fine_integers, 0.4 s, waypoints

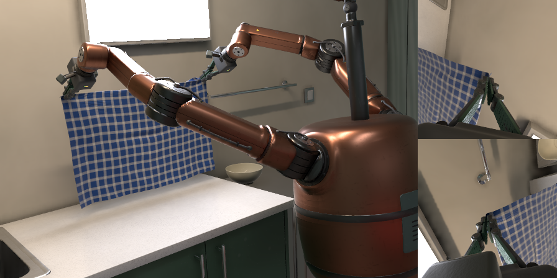R 818 -46 1378, 88 0 -47, -47 0 -88, 2. L 818 568 1373, 88 0 -47, 47 0 88, 2. Camera -757 1188 1494, 77 -61 -19, -62 -78 -7
81846,-4585,137822,-15592,15569,-9323,235,81753,56751,137312,15607,15625,9345,205

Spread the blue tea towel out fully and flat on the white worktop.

81856,-4588,137825,-15586,15570,-9340,504,81758,56775,137332,15595,15619,9372,0
